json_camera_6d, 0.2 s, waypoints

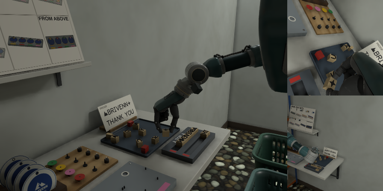R 77 118 814, 3 96 29, -100 2 2, 10, tips 15 29 124, 15 63 125, 7 45 63, -10 42 56, -22 42 51. Base. Camera 412, -3 -96 -29
{"arm": {"position": [0.077, 0.118, 0.814], "rotation": [-0.017, 0.286, -0.958, -0.999, 0.024, 0.025], "gripper": 0.010, "thumb": [0.015, 0.029, 0.124], "index": [0.015, 0.063, 0.125], "middle": [0.007, 0.045, 0.063], "ring": [-0.010, 0.042, 0.056], "little": [-0.022, 0.042, 0.051]}, "base": [0.000, 0.000, 0.000]}

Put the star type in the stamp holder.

{"arm": {"position": [0.086, 0.122, 0.801], "rotation": [-0.169, 0.285, -0.944, -0.985, -0.019, 0.170], "gripper": 0.000, "thumb": [0.016, 0.039, 0.121], "index": [0.016, 0.054, 0.123], "middle": [0.007, 0.045, 0.063], "ring": [-0.010, 0.042, 0.056], "little": [-0.021, 0.042, 0.051]}, "base": [0.000, 0.000, 0.000]}
